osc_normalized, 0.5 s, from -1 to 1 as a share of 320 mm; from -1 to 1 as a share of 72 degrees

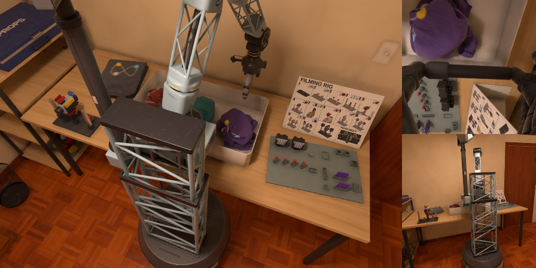R 509 -175 291, 0 -1 -100, 100 6 0, 120, tips 0 -74 176, 30 95 176, 0 69 178, -30 97 176. Base. Camera -507 -310 1181, 57 22 -79, 36 -93 0

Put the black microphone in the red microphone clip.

[0.034, 0.575, -0.021, 0.001, 0.002, -0.019, -0.38, 0.000, 0.000, 0.000, 0.000, 0.000, 0.000, 0.000, 0.000, 0.000, 0.000, 0.000, 0.000, 0.000, 0.000, 0.000]
